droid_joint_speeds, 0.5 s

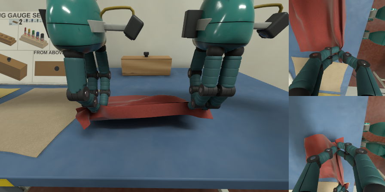R joints 83 51 -61 120 86 -97 -94, 379 -99 936, 1 1 -100, -100 1 -1, 0, tips 0 -8 146, 12 9 147, -12 7 147. L joints 83 47 -61 120 84 -99 89, 375 88 935, 2 3 -100, -100 -1 -2, 0, tips 0 11 144, 12 -2 146, -12 -1 146. Torso joints 466. Base. Head 0 29. Camera 198 0 1042, 88 0 -48, 0 -100 0

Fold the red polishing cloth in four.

[0.26, 0.07, 0.09, 0.03, 0.32, -0.09, 0.07, 1.00, 0.000, 0.000, 0.000, 0.000, 0.000, 0.000, 0.000, 0.000, 0.000, 0.35, 0.12, -0.03, 0.00, 0.36, 0.02, 0.05, 1.00, 0.000, 0.000, 0.000, 0.000, 0.000, 0.000, 0.000, 0.000, 0.000, -0.001, 0.000, 0.000, 0.000, 0.00, 0.00]
